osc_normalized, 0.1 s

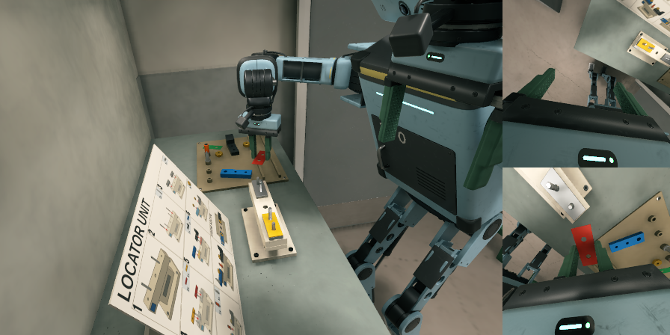R 443 -199 1000, 0 -1 -100, 77 -64 1, 31. L 432 292 1239, 0 0 -100, 0 -100 0, 110. Base. Camera 721 501 1407, -28 -81 -51, -93 36 -5

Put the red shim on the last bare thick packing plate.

[0.033, 0.066, 0.018, 0.000, 0.002, 0.113, 0.99, 0.000, 0.000, 0.000, 0.000, 0.000, 0.000, -1.00, 0.000, 0.000, 0.000]
